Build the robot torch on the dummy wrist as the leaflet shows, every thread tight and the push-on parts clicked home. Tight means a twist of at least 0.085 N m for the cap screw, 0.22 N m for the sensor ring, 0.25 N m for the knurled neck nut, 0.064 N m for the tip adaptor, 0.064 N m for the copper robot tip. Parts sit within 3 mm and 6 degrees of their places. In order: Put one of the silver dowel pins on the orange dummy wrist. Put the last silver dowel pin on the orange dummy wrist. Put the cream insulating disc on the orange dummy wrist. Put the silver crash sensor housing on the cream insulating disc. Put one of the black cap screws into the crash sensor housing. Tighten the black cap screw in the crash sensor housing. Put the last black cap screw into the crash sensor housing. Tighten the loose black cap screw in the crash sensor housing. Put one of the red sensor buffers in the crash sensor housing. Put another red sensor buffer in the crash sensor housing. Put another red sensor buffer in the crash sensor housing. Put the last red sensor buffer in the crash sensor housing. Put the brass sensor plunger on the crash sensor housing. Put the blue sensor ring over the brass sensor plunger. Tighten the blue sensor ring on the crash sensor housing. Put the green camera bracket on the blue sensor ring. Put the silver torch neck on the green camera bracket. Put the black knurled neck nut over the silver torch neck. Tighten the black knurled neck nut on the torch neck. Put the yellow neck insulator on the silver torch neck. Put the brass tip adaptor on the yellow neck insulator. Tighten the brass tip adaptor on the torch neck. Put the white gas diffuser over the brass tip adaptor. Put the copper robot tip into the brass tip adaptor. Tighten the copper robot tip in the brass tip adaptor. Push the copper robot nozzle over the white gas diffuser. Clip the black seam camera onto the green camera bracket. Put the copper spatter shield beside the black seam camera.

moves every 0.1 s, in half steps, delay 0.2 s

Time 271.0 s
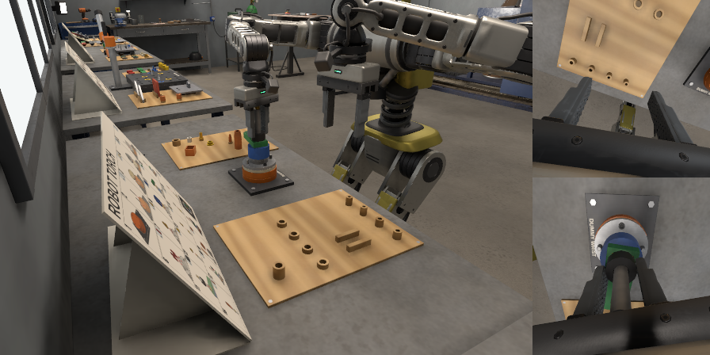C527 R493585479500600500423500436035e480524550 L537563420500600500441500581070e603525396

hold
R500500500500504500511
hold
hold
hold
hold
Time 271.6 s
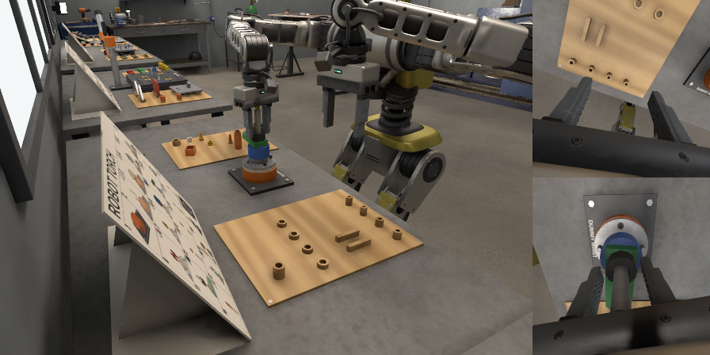C527 R493585479500600500421500438046e480524550 L537563420500600500441500581070e603525396

hold
R500480500
R500456500
R500430500
R500410500
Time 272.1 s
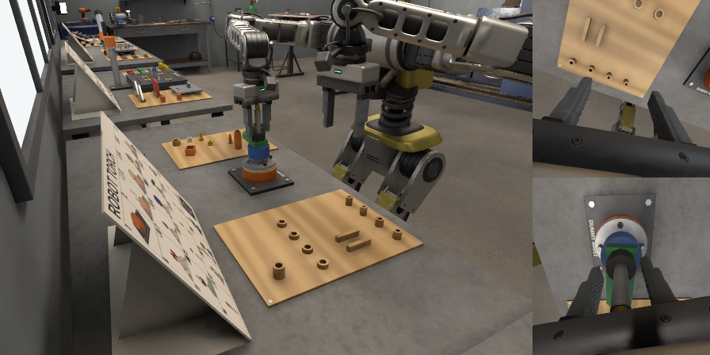C527 R493580479500600500421500439046e480522550 L537563420500600500441500581070e603525396

R500394500
R496394507500500500492
R476432539
R452480574500502500500
R439510594
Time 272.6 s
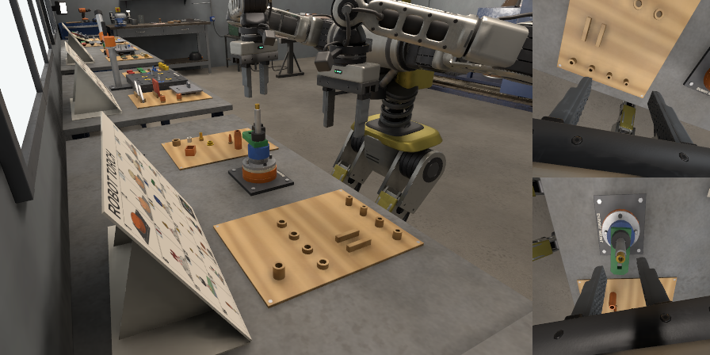C527 R491556482500600500421500439038e482511554 L537563420500600500441500581070e603525396

R438520600
R439522599
R437524598
R436522599502502501500
R436522599
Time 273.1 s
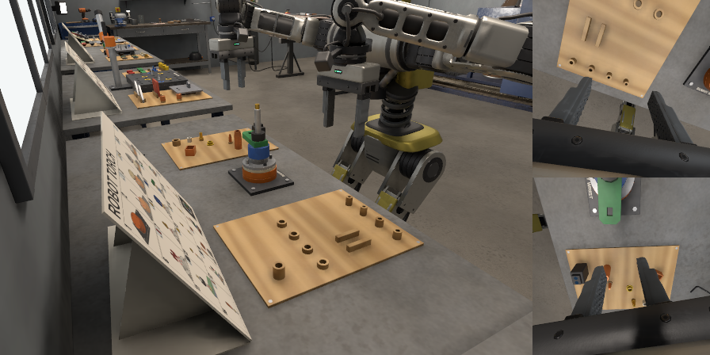C527 R474560509500600499420500439038e480516580 L537563420500600500441500581070e603525396

R439522599501502498500
R437524598
R439530594
R444542588e525516555
R459570566
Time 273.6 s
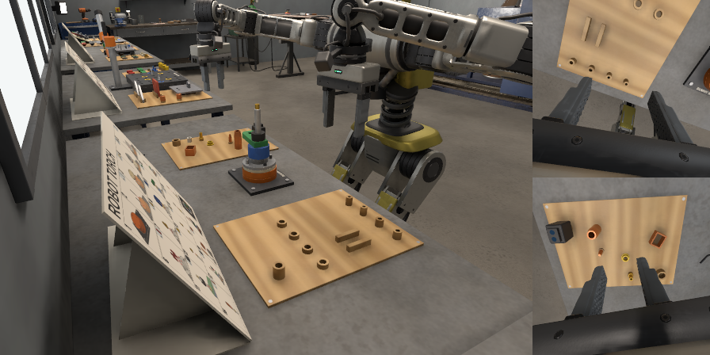C527 R456567536501600500420500440038e485523601 L537563420500600500441500581070e603525396

R473596540501502503500
R488612518
R497614505
R500606500500500500500
R501592498
